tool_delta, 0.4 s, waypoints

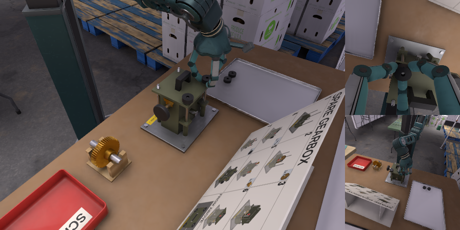R 106 412 565, 0 100 0, -78 -1 -62, 23, tips 0 -19 150, 18 10 151, -17 10 151. Base. Camera 571, 1 70 71, 100 -1 0

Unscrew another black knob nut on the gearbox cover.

R499499499501500495486t500513493i482490488m518490488 B500500500
